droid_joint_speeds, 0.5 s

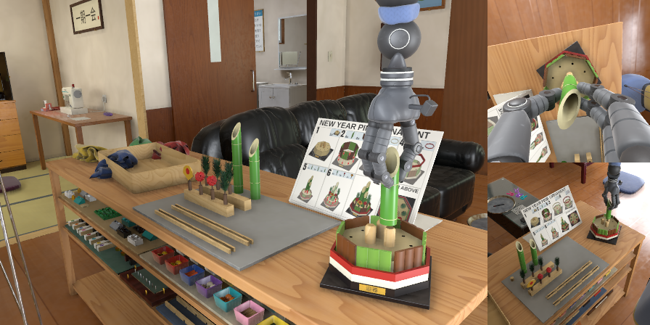R joints 96 61 -123 88 -62 3 -46, 736 -594 233, 0 0 -100, -96 28 0, 23, tips 0 -22 177, 15 23 178, -15 23 178. Torso joints 936. Camera -20 -967 476, 66 71 -25, 73 -69 -4

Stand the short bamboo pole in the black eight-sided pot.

[-0.04, -0.01, 0.01, -0.05, 0.02, 0.03, 0.00, 0.95, 0.000, 0.000, 0.000, 0.000, 0.000, 0.000, 0.000, 0.000, 0.000, 0.000]
